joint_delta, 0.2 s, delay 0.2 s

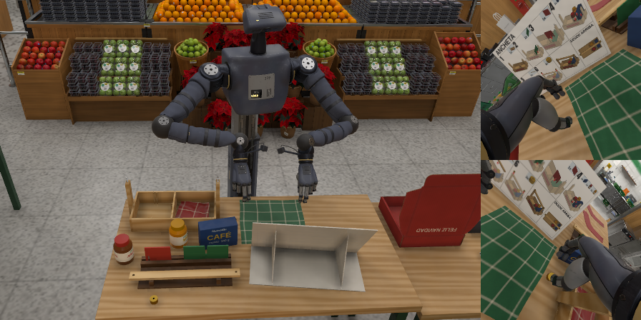R joints 63 50 -91 123 26 -80 91, 473 -177 143, -1 0 -100, 99 -17 -1, 42, tips 15 18 125, 24 75 125, 6 75 125, -10 40 66, -21 39 59. L joints 49 28 -68 104 26 -75 55, 537 48 142, 0 0 -100, -97 24 0, 48, tips 15 -14 125, 24 -77 126, 7 -78 125, -10 -40 66, -21 -39 60. Torso joints 850. Base. Camera 1767 -610 1231, -79 25 -56, 29 96 2

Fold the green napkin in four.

R475460499464473467548499t500500500i500500500m500500500r500501499l500500500 L485516491487494541491493t500494499i500504500m500504500r500500499l500500499 B500500500
